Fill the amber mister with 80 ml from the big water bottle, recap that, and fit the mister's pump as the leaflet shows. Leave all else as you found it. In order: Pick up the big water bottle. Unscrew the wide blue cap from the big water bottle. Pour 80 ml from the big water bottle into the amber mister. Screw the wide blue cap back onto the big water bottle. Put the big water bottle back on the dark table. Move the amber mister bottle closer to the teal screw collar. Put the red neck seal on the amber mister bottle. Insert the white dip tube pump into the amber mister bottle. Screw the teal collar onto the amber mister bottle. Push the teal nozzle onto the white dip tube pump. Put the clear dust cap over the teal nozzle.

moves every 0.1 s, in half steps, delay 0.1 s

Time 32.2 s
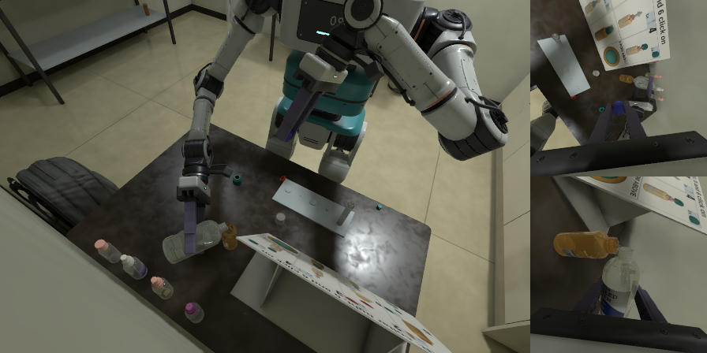C553 R464652302509534406492407465062e457628440 L513600351460588476441455433025e598576334

hold
hold
hold
hold
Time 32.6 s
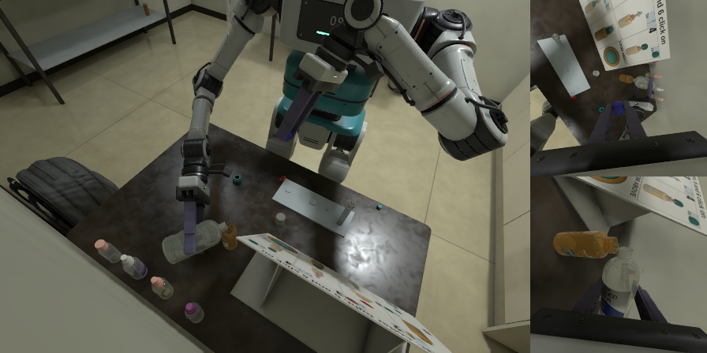C553 R464651302509534407493407465062e456627440 L513600351460588476441455433025e598576334

hold
R500498500499500502500
hold
hold
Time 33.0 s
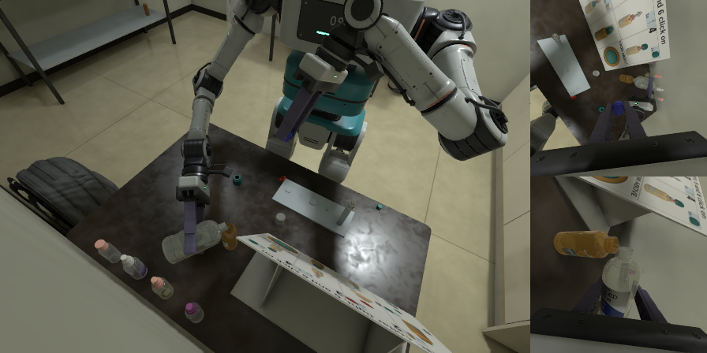C553 R464652302509534406494406465062e456627440 L513600351460588476441455433025e598576334

hold
hold
hold
R500496500500498502500
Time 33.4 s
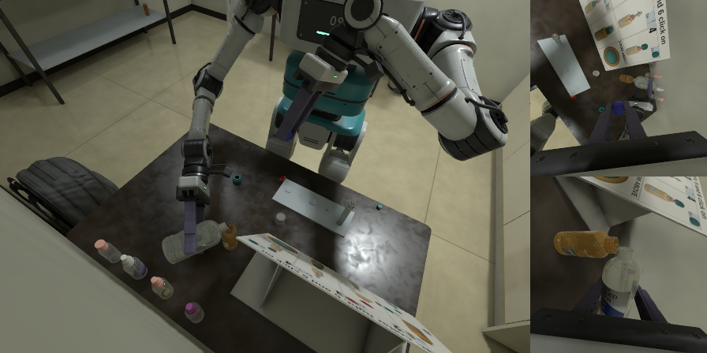C553 R464652302509534406494406465062e456627440 L513600351460588476441455433025e598576334

hold
R500498500499500502500
R500498500
hold
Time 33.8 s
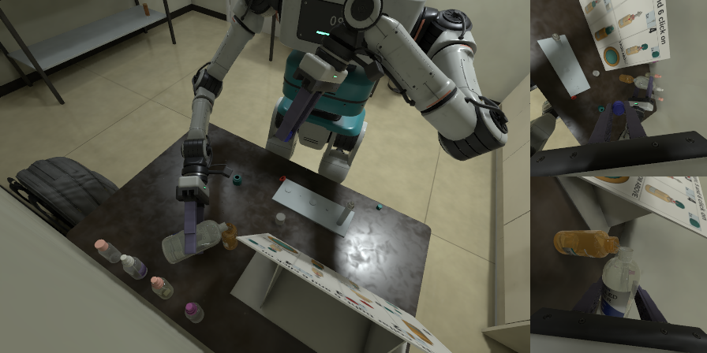C553 R464651302509534406495406466062e456627440 L513600351460588476441455433025e598576334

hold
hold
hold
R500498500500500502500
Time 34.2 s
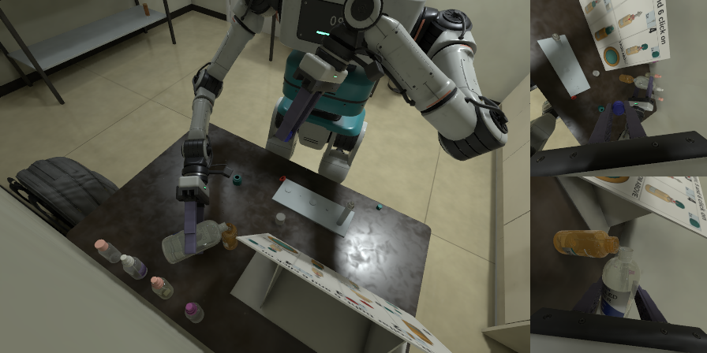C553 R464651302509534406495406466062e456627440 L513600351460588476441455433025e598576334

hold
hold
hold
hold
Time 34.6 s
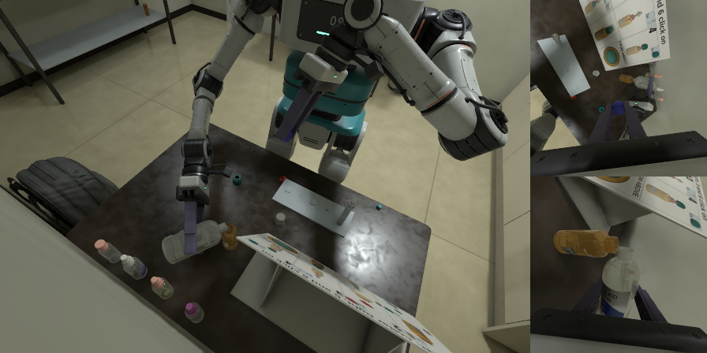C553 R464651301508534406496406465062e456627440 L513600351460588476441455433025e598576334

R500496500499498502500
hold
hold
hold
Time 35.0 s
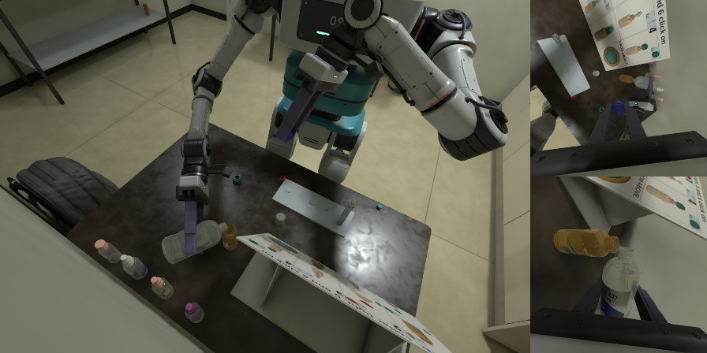C553 R464651301509534406497406466062e455627440 L513600351460588476441455433025e598576334

hold
hold
hold
R500498500500500502500
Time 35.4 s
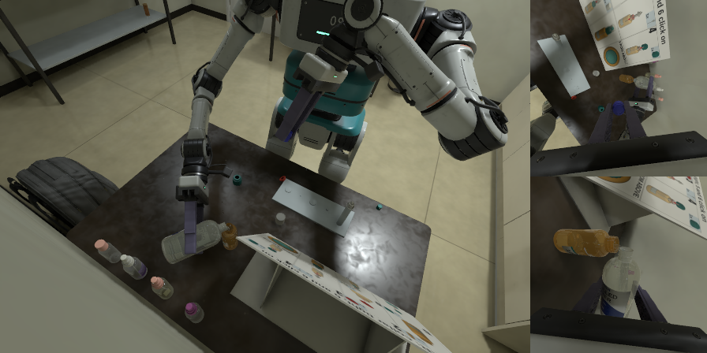C553 R464651301509534406497406466062e455627440 L513600351460588476441455433025e598576334

hold
hold
hold
hold
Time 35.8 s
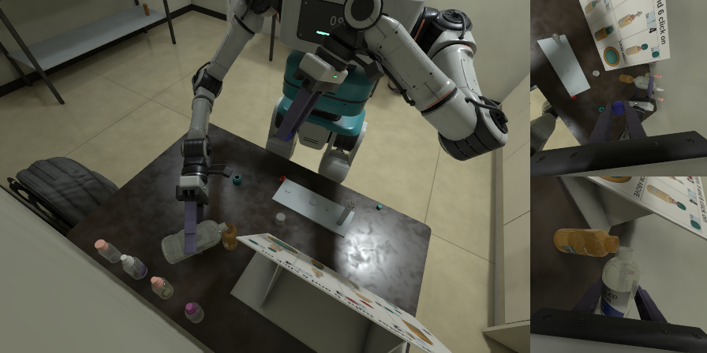C553 R464651301509534406498406466062e456627440 L513600351460588476441455433025e598576334

R500496500
hold
R500496500499500502500
hold
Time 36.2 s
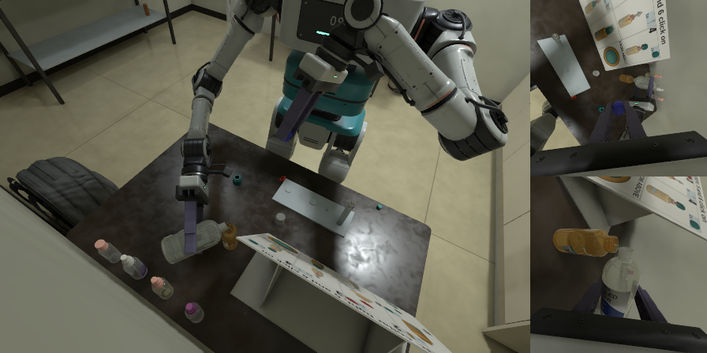C553 R464650301509534406498406466062e456627440 L513600351460588476441455433025e598576334

hold
hold
hold
R500498502500498502500
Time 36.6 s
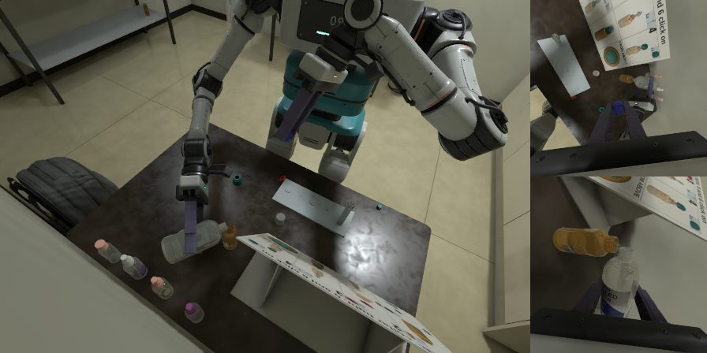C553 R464650301508534406499406466062e456627440 L513600351460588476441455433025e598576334

hold
R500498500
hold
hold
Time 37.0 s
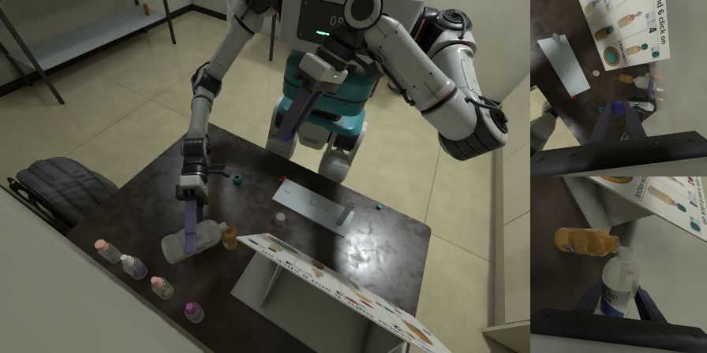C553 R464650301509534406500406466062e455626440 L513600351460588476441455433025e598576334

hold
hold
R500496500
R500496500500500502500
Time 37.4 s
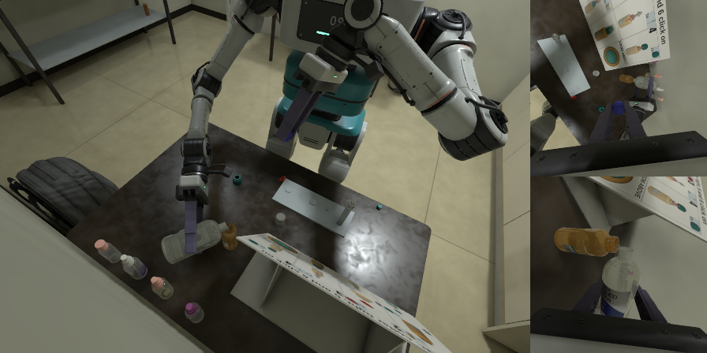C553 R464650301509534406500406466062e455626440 L513600351460588476441455433025e598576334

hold
hold
hold
hold
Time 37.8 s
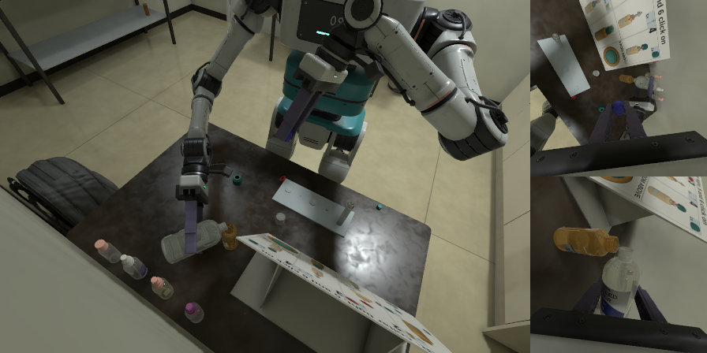C553 R464650301509534406500406466062e455626440 L513600351460588476441455433025e598576334

R500498500
R500498500499498502500
hold
R500498500
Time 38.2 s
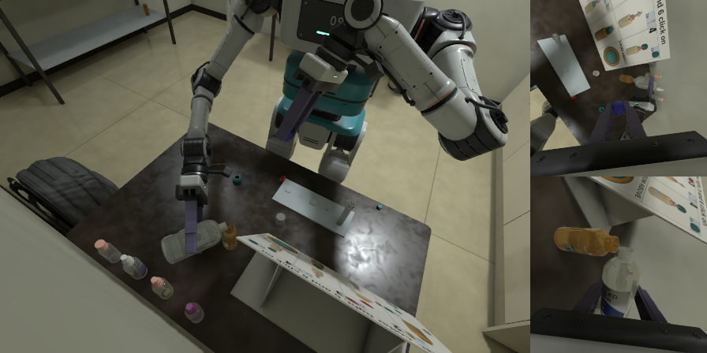C553 R464650301509534406502406466062e455626440 L514600351460588476441455433025e598576334

hold
hold
hold
hold
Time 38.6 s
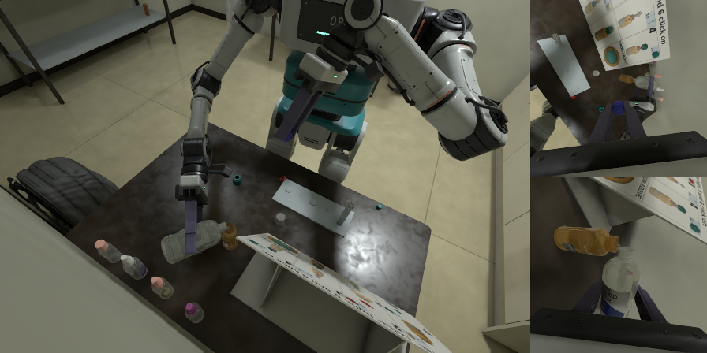C553 R464650301509534406502406466062e455626440 L513600351460588476441455433025e598576334

hold
R500498500500500502500
hold
hold
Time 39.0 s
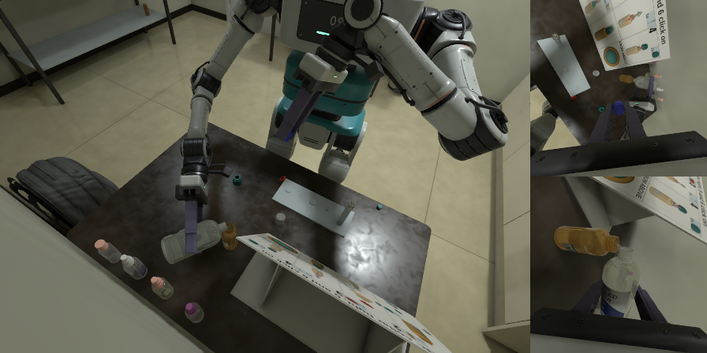C553 R464650301509534406502406466062e455626440 L513600351460588476441455433025e598576334

hold
R500498500
R500496500499500502500
hold
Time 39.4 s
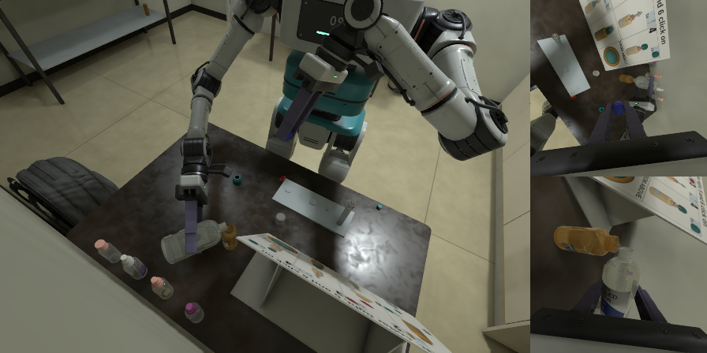C553 R464650301509534406503406466062e455626439 L513600351460588476441455433025e598576334

hold
hold
hold
hold
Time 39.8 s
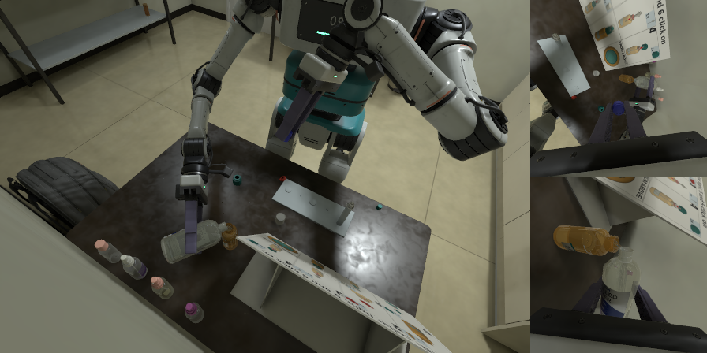C553 R464650301509534406503406466062e455626440 L513600351460588476441455433025e598576334

R500498500500498502500
hold
R500498500
hold
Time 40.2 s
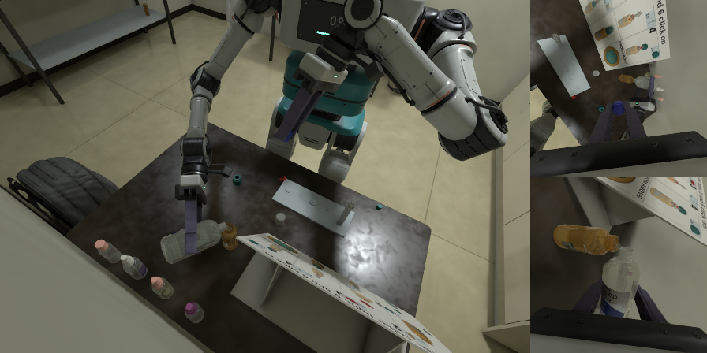C553 R464649301509534406504406466062e454626439 L513600351460588476441455433025e598576334

hold
hold
hold
hold
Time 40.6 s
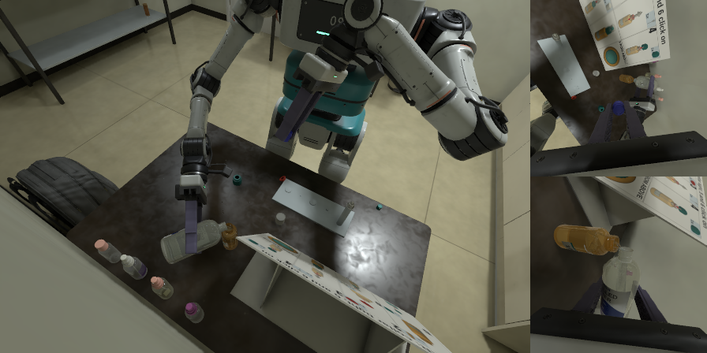C553 R464649301509534406504406466062e454626439 L513600351460588476441455433025e598576334

hold
R500502502501502496500
R501506504501506487500
R501508506500506484500
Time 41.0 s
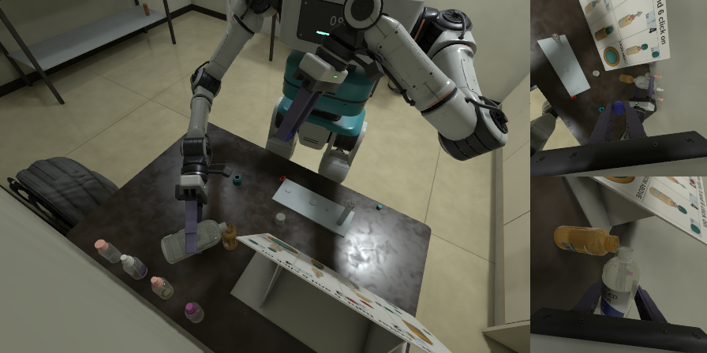C553 R464650301509534406501406466062e455626439 L513600351460588476441455433025e598576334

R501508504500506484500
R501506504503506487500
R501504504502504491500
R502500501500502494500
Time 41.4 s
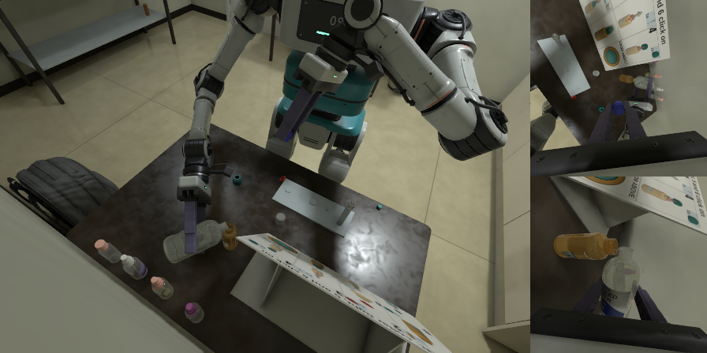C553 R464652302509534406489407465062e457628441 L513600351460588476441455433025e598576334

hold
R500500502500500498500
hold
hold
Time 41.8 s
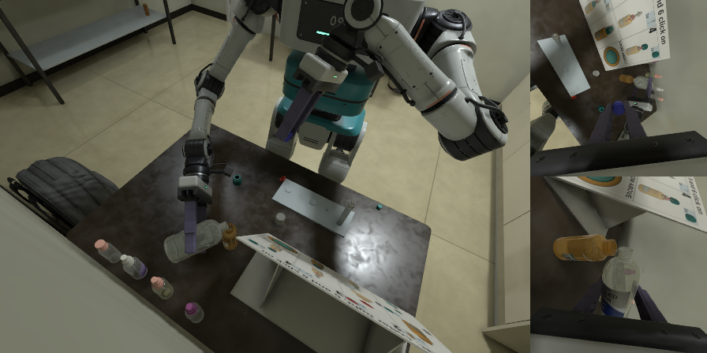C553 R464652302509534406486407465062e458628441 L514600351460588476441455433025e598576334

R500498500
hold
hold
hold
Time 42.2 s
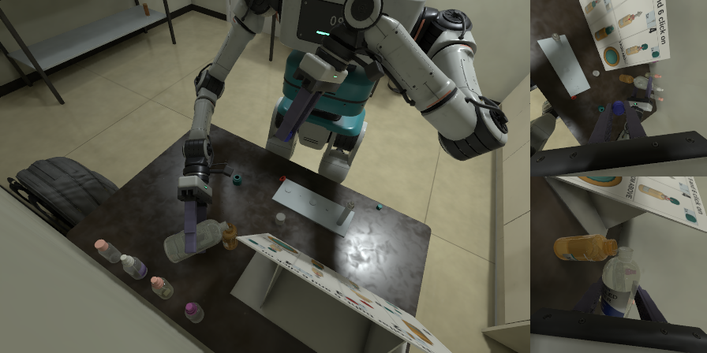C553 R464652302509534406487407465062e457628441 L513600351460588476441455433025e598576334

hold
hold
hold
hold
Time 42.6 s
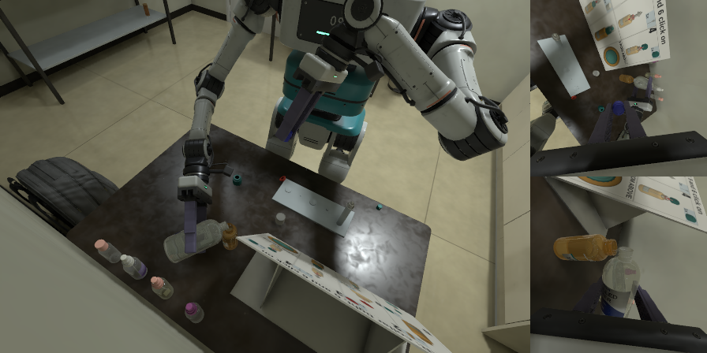C553 R464652302509534406487407465062e457628441 L513600351460588476441455433025e598576334

R493484498 L494508501
R487466497 L488516503
R495452505502500493500e494496501 L484520504
R511446518502500485500 L483520504
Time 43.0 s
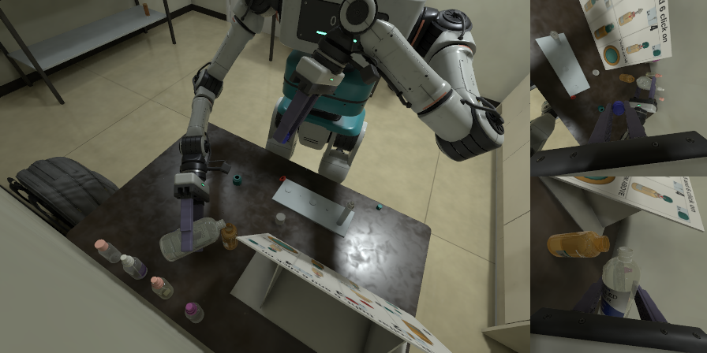C553 R463648302509534406486407465062e456627441 L512602352460589476441455433025e597577334

R531446533504500476500 L485520506
R544448543505500470500 L484518504
R551456545506500467500 L484520504
R552464545506500467500 L484520504
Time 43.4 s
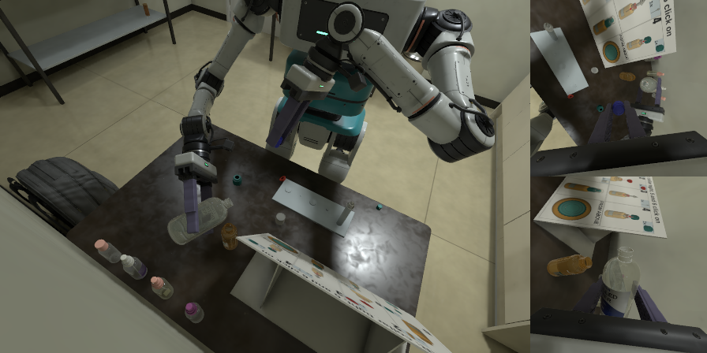C553 R470636310516535408468413461062e457628445 L508606352460589476441455433025e595579335

R556472544506500467500 L484518504
R559478545508500467500 L488514503
R559484545508500467500 L494506501
R559490545506500467500
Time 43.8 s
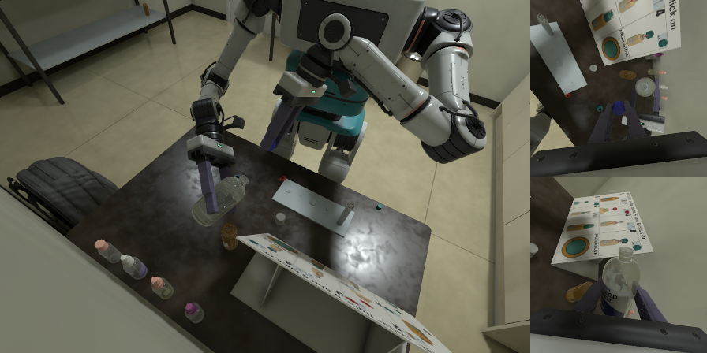C553 R482631320524536410448426457062e460632450 L505610353460589476441455433025e593581336

R561500546506500467500
R562506548506500467500
R559514545505500470500 L500500500
R551520539504500474500
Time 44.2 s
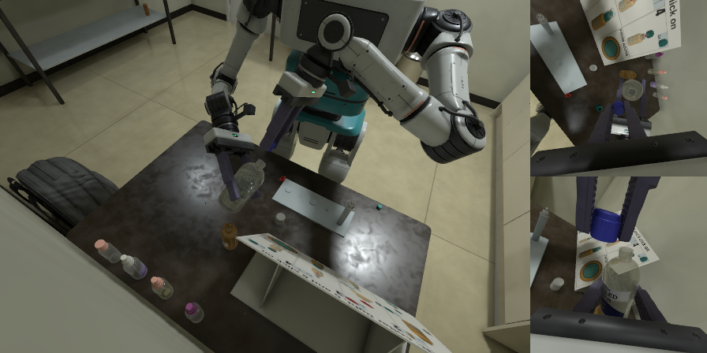C553 R495631330532533411432443454062e467635458 L505610353460588476441455433025e593581336

R538518528504500483500
R523512517502498491500
R510504508501498496500
R503502503
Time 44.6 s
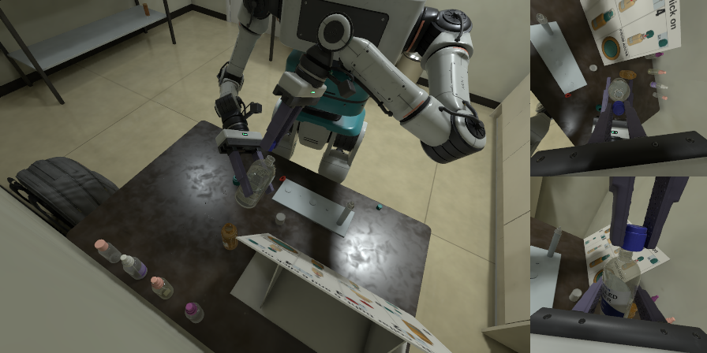C553 R502635335536531412426453453062e473637466 L505610353460588476441455433025e593581336

hold
hold
hold
hold
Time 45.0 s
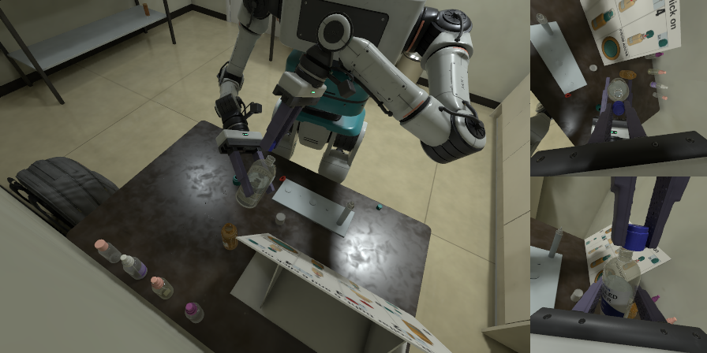C553 R503635335537531412426453452062e473637466 L505610353460588476441455433025e593581336

hold
hold
hold
hold
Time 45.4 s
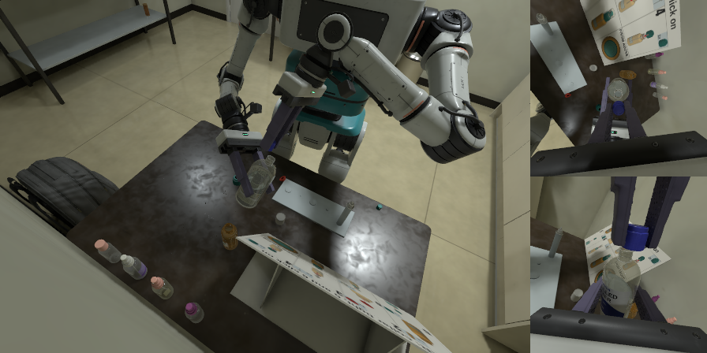C553 R503635335537531412426453452062e473637466 L505610353460588476441455433025e593581336

hold
hold
hold
L507506488
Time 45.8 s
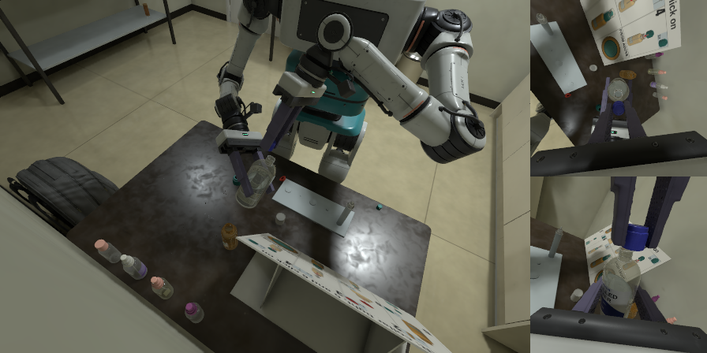C553 R503635335537531412426453452062e473637466 L505610353460588476441455433025e593581336

L515512478
R502500500 L517512477
L514510480
L503512487
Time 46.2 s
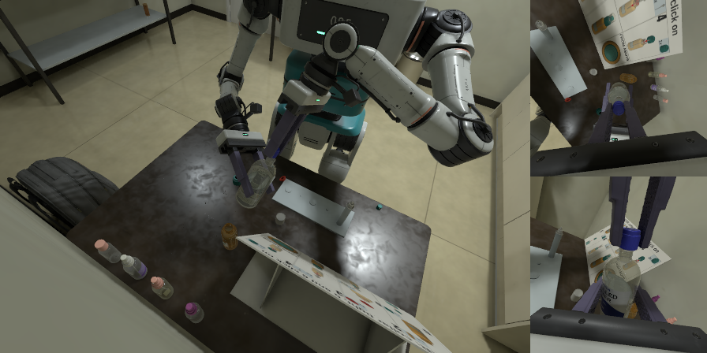C553 R503635335537531412426453452062e473637466 L508612349460588476441455433025e597582335

L496516491
L493516496
L493514498496506499500
L496508499481540490500
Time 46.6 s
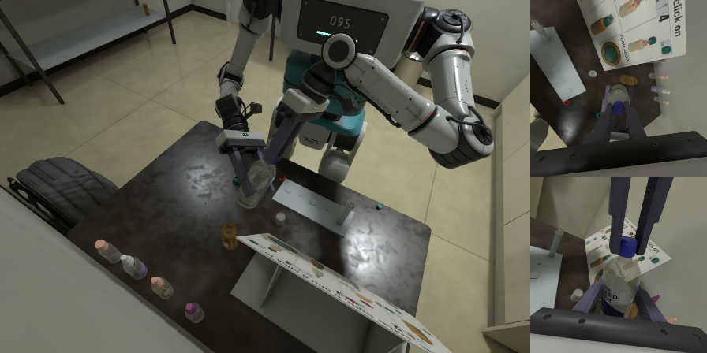C553 R503635335537531412426453452062e473637466 L507615347460588476441455433025e598584336

L498502499466576480500
L500502500459592475500
L500502500459594475500
L498502500459594475500
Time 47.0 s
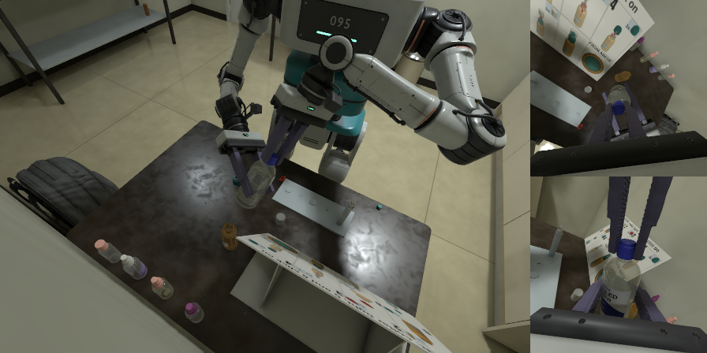C553 R503635335536531412426453452062e473637466 L507616347460588476411456488025e599579334

L498500500459594475500
L498502500459596475500
L500502500459596475500
L500502500459596475500
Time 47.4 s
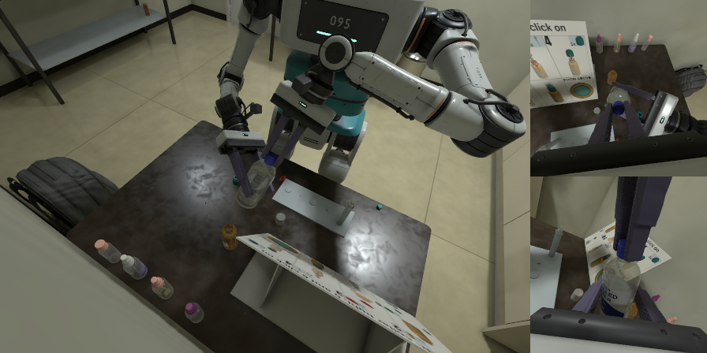C553 R502635335536532412426453452062e473637466 L507616347460588476423482561025e601572333

L498502500456596474500e505462497
L498502500456594474500
L498502500458594473500
L500502500459596475500
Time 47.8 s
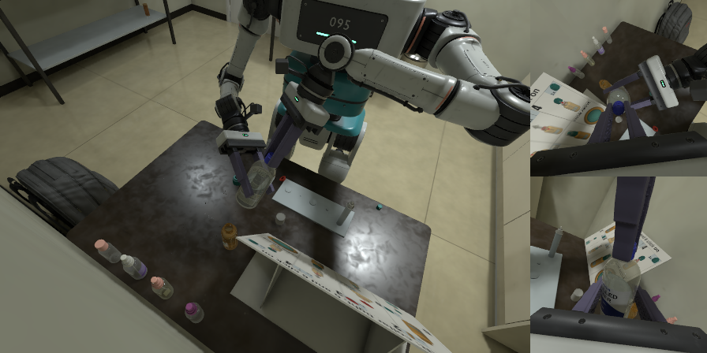C553 R503635335536531412425453452062e473638466 L507616347460588475483519597025e602564333

L500502500459596475500
L500502500458594473500
L498502500458594473500
L498502500458594473500
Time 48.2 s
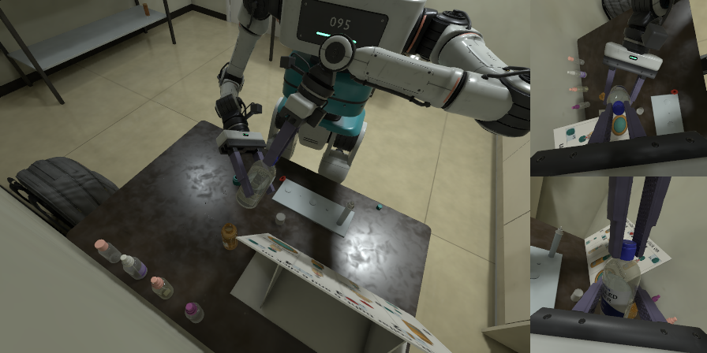C553 R503635335536531412426453452062e473638466 L507616347460588476553544572025e603559333

L500502500458594473500
L500502500458596473500
L498504500458596473500e497470505
L498504500456594474500
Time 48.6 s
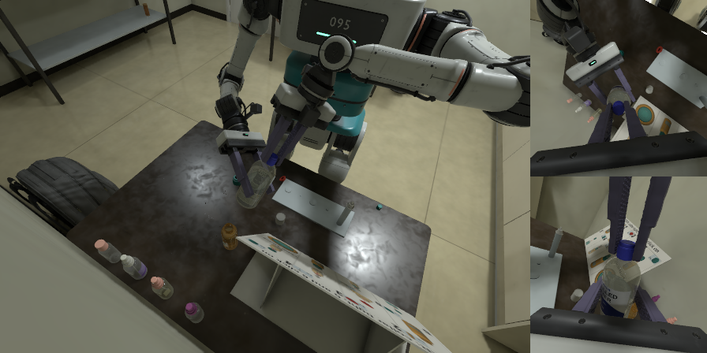C553 R503635335536531412426453452062e473638466 L507616347460588476591542503025e603554333

L500502500456594474500
L500502500458596473500
L500502500458596473500
L498502500456594474500
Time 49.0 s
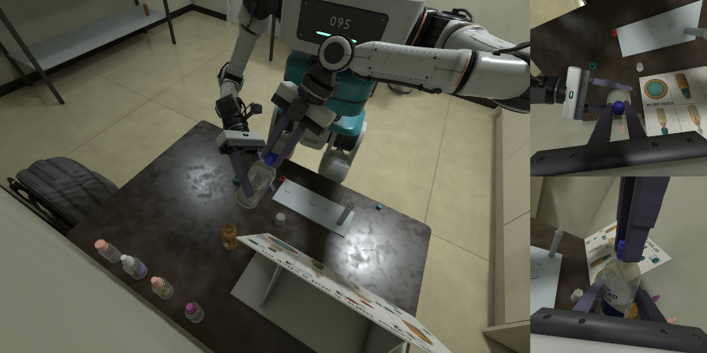C553 R503635335536531412426453452062e473638466 L507616347460588477571514431025e603548334

L498502500456594474500
L498502500456594474500
L500502500461588477515
L500502500476556485508
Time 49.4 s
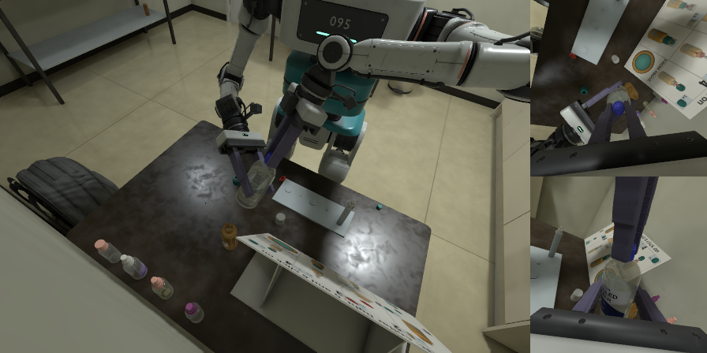C553 R503635335536531412426453453062e473637466 L507616347460588476509477403025e602544335

hold
hold
L498502500500500500500
hold
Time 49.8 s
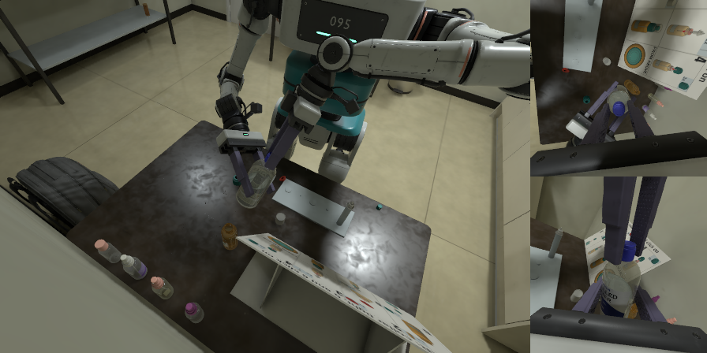C553 R503635335537531412426453453062e473638466 L507617347460588476491471405034e603543336

L500500500502492501500
L500500500517458512500
L500500500534424522500e501508498
L500498500544408526500
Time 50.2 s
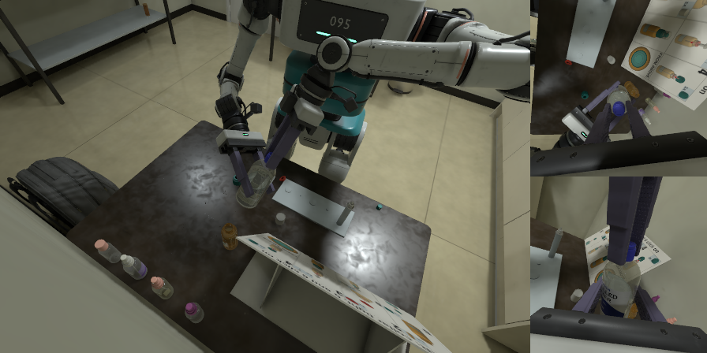C553 R503635335537531412426453453062e473638466 L507617347460588476514480403033e602544336

L500498500541410525500
L500500500524444515500
hold
L500500500502498501500
